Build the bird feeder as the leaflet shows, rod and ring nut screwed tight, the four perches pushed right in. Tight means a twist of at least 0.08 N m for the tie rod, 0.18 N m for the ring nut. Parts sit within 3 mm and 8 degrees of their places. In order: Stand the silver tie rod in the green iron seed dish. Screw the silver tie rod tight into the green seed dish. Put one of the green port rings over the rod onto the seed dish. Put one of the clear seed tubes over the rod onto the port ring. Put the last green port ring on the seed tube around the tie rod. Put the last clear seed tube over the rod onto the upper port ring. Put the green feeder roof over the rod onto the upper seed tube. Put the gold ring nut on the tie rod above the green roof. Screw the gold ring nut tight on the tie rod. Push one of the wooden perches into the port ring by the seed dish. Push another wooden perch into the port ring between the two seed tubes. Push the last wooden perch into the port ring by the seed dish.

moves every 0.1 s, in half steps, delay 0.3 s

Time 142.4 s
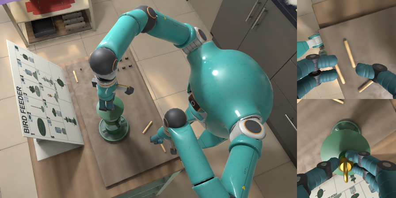C562 R480691347500600500460500408012t500481645i512506646m488514646e508655412 L534734326500600499400500491024t500521630i512480630m488480631e569685261

R494498501500620500500e514486499
R496498503500620500500
R496498503502618500500
R497498505502618498500e496506501
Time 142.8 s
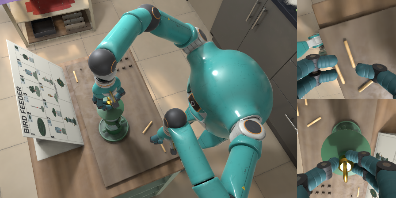C562 R479691346500600500404500472012t500481645i512507646m488514646e511652411 L534734326500600499400500491024t500521630i512480630m488480631e569684261

R499498504500616498500
R501498504500616500500
R503498504502616500500
R503498504502616500500t500513495i500494498m500488496
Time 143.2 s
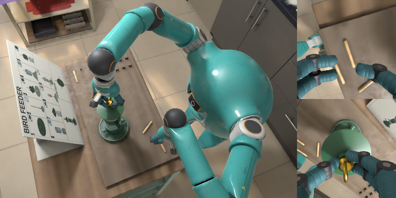C562 R478691347501600500417500556012t500481645i512507646m488514646e511652412 L534734326500600500400500491024t500521630i512480630m488480631e569685261

R503498504500588500500t500506498i500497499m500495498
R502498502500548500500t500499500i500501500m500501500e497502505
R502498500500486500500t500498500i500502500m500502500
R504500497500426500500t500497500i500503500m500502500
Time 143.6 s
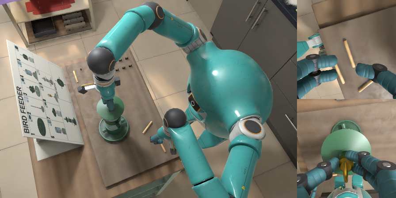C562 R478691348500600500485500599013t500481645i512507646m488514646e513650412 L533734326500600499400500491024t500521630i512480630m488480631e569685261

R504500497498392500500t500496500i500503500m500503500
R504500497498384500500t500495500i500511500m500506500
R504500499500382500500t500497500i500513499
R504500499500382500500t500501500i500513499e490512500
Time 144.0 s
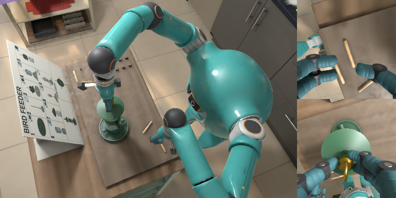C562 R478691348500600500473500596018t500478645i512510647m488516647e511651412 L533734326500600499400500491024t500521630i512480630m488480631e569685261

R502500500500384500500i500506500
R500500502500384500500i500500501
R498500502498384500500i500498500e490510502
R498500502498384500500i500498500
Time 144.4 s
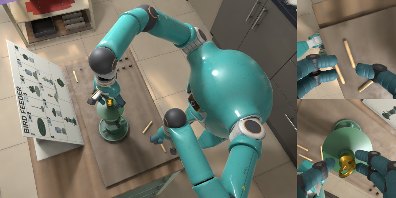C562 R479691347500600500405500531031t500475645i512524646m488522647e507656413 L534734326500600499400500491024t500521630i512480630m488480631e569685261

R500498500498384502500e494506501
R500500500500384502500
R500500500500384500500e493510497
R498502500500382500500
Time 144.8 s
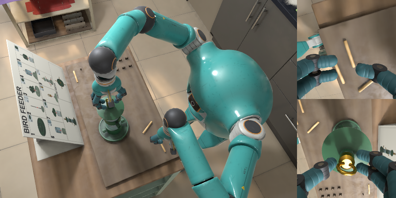C562 R479691348500600500409500458029t500476645i512523647m488522647e505657413 L534734326500600499400500491024t500521630i512480630m488480631e568685261

R498500500500382500500
R500500500500384500500e493510497
R500500500498384500500
R498500500498384500500
